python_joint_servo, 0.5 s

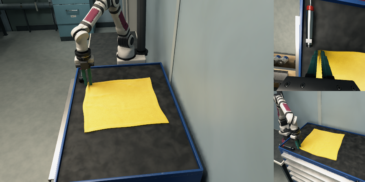R joints 30 22 90 -23 81 -56, 354 -205 975, 0 1 -100, -5 100 0, 11. Camera 1242 -64 1585, -79 8 -61, 11 99 0
arm.servo_j([0.529, 0.375, 1.576, -0.396, 1.409, -0.984])
arm.gripper.move(0.011)

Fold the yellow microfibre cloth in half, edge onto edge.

arm.servo_j([0.512, 0.362, 1.603, -0.395, 1.385, -0.955])
arm.gripper.move(0.002)
